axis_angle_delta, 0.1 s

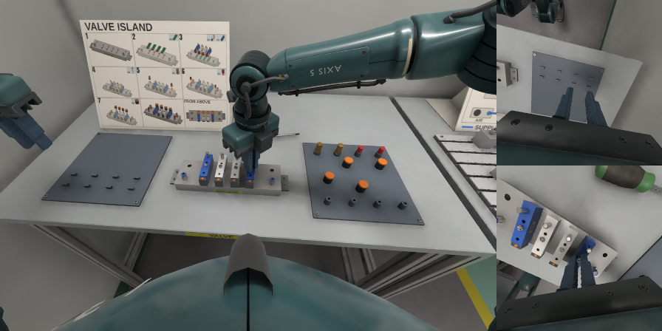R 438 -6 63, 0 0 -100, 65 -76 0, 7. L 415 410 155, 0 0 -100, 7 100 0, 24. Base. Head 0 48. Camera 108 0 427, 67 0 -74, 0 -100 0

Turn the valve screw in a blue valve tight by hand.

right position: 0.0 0.0 0.0; rotation: 0.00 0.00 -1.00 26.5; gripper: 0.0
left position: 0.0 0.0 0.0
base: 0.0 0.0 0.0
